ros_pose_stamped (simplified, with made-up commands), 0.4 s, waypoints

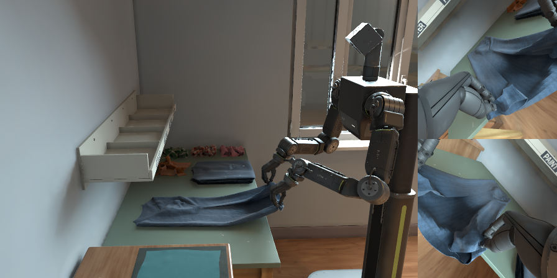R 449 -101 101, 0 0 -100, 99 16 0, 0, tips 12 33 105, 19 42 105, 4 41 106, -11 38 102, -23 40 92. L 450 111 100, 0 0 -100, -99 15 0, 0, tips 13 -27 104, 18 -40 105, 3 -38 105, -10 -39 102, -23 -40 92. Base. Camera 753 1542 867, -1 -95 -31, -100 2 -2
right_pose: {position: {x: 0.4492, y: -0.1013, z: 0.1006}, orientation: {x: 0.649, y: 0.761, z: 0.001, w: 0.001}}
right_gripper: {position: 0.0000}
right_thumb: {thumb_x: 0.0118, thumb_y: 0.0333, thumb_z: 0.1049}
right_index: {index_x: 0.0186, index_y: 0.0420, index_z: 0.1055}
right_middle: {middle_x: 0.0038, middle_y: 0.0412, middle_z: 0.1058}
right_ring: {ring_x: -0.0107, ring_y: 0.0383, ring_z: 0.1024}
right_little: {little_x: -0.0226, little_y: 0.0396, little_z: 0.0921}
left_pose: {position: {x: 0.4499, y: 0.1105, z: 0.1002}, orientation: {x: -0.654, y: 0.757, z: -0.001, w: 0.001}}
left_gripper: {position: 0.0000}
left_thumb: {thumb_x: 0.0128, thumb_y: -0.0273, thumb_z: 0.1042}
left_index: {index_x: 0.0177, index_y: -0.0397, index_z: 0.1047}
left_middle: {middle_x: 0.0030, middle_y: -0.0384, middle_z: 0.1053}
left_ring: {ring_x: -0.0104, ring_y: -0.0387, ring_z: 0.1025}
left_little: {little_x: -0.0235, little_y: -0.0398, little_z: 0.0916}
base: {forward: 0.0000, left: 0.0000, turn_left: 0.000}

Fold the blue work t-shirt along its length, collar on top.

right_pose: {position: {x: 0.4278, y: -0.0989, z: 0.1458}, orientation: {x: 0.621, y: 0.784, z: -0.002, w: -0.001}}
right_thumb: {thumb_x: 0.0178, thumb_y: 0.0694, thumb_z: 0.0832}
right_index: {index_x: 0.0148, index_y: 0.0211, index_z: 0.0938}
right_middle: {middle_x: 0.0048, middle_y: 0.0292, middle_z: 0.0989}
right_ring: {ring_x: -0.0106, ring_y: 0.0384, ring_z: 0.1022}
left_pose: {position: {x: 0.4276, y: 0.1110, z: 0.1457}, orientation: {x: -0.626, y: 0.780, z: 0.002, w: 0.001}}
left_gripper: {position: 0.0004}
left_thumb: {thumb_x: 0.0169, thumb_y: -0.0615, thumb_z: 0.0868}
left_index: {index_x: 0.0144, index_y: -0.0209, index_z: 0.0944}
left_middle: {middle_x: 0.0049, middle_y: -0.0281, middle_z: 0.0989}
left_ring: {ring_x: -0.0103, ring_y: -0.0393, ring_z: 0.1024}
left_little: {little_x: -0.0233, little_y: -0.0402, little_z: 0.0918}
